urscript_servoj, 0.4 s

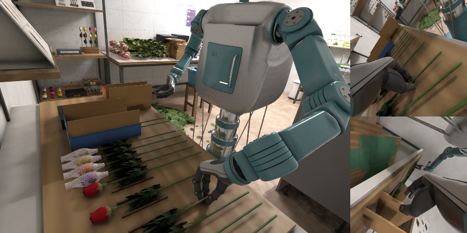R joints -43 49 -8 129 9 8 -68, 318 -225 889, 97 0 -26, -1 100 -4, 29, tips 15 24 124, 21 68 125, 4 69 125. L joints 38 47 -29 66 91 -78 -97, 485 368 828, 14 1 -99, -3 100 0, 0, tips 15 -38 125, 21 -53 126, 4 -54 126. Torso joints 338. Base. Camera 767 604 1219, -51 -74 -43, -84 54 7
servoj([-0.7463, 0.8498, -0.1423, 2.2496, 0.1488, 0.1407, -1.1817]) # right
rq_move(177) # right
set_thumb([0.015, 0.024, 0.124]) # right
set_index([0.021, 0.068, 0.125]) # right
set_middle([0.004, 0.069, 0.125]) # right
servoj([0.6608, 0.8154, -0.5107, 1.1460, 1.5853, -1.3584, -1.6854]) # left
rq_move(255) # left
set_thumb([0.015, -0.038, 0.125]) # left
set_index([0.021, -0.053, 0.126]) # left
set_middle([0.004, -0.054, 0.126]) # left
set_torso([0.338])
set_base([0.000, 0.000, 0.0000])

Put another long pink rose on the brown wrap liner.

rq_move(178) # right
servoj([0.4876, 0.9519, -0.3760, 1.4613, 1.6353, -1.2023, -1.6639]) # left
set_thumb([0.017, -0.058, 0.116]) # left
set_index([0.020, -0.043, 0.120]) # left
set_middle([0.005, -0.046, 0.122]) # left
